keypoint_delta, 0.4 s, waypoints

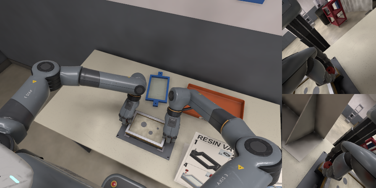R 123 759 257, 0 100 0, -30 0 -95, 22, tips 17 26 124, 25 64 125, 6 64 125, -13 40 67. L -96 758 357, 0 100 0, 46 0 89, 21, tips 17 -28 124, 25 -65 125, 6 -65 125, -13 -40 67. Base. Camera 1699, -3 83 55, 100 3 0

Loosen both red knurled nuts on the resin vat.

R499499502474501479527501520t502524492i499490496m500489495r500500497 L499500499470499484528499515t503479493i499511496m500510496r500500496 B500500500
